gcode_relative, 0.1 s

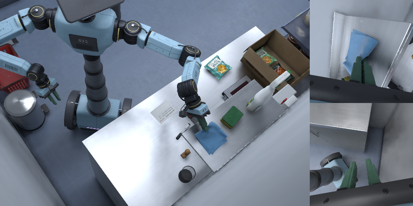R 343 -123 1134, 29 42 -86, 91 -41 11, 22. L 502 635 1439, 56 56 -61, -43 -43 -79, 3. Camera 1000 320 2644, -44 6 -90, -11 99 12

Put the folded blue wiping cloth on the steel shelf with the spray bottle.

T2 G91 G1 X-0.5 Y-0.8 Z-0.7 A-2.9 B2.9 C-0.1 S1.5
